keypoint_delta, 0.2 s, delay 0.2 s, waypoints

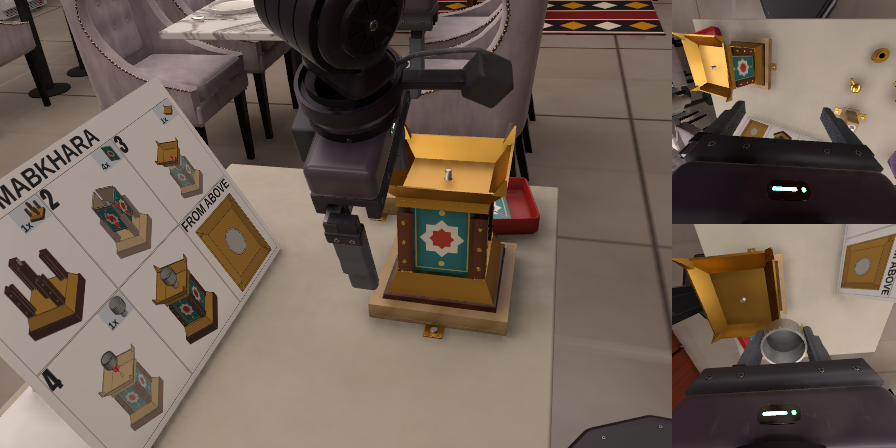R 44 273 748, 0 100 1, -96 0 29, 54. L 15 271 451, 12 91 39, -27 41 -87, 110. Camera 1296, -4 53 85, 100 8 0

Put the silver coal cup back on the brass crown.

R536500466493501501508501497 L499501499503500503502497502
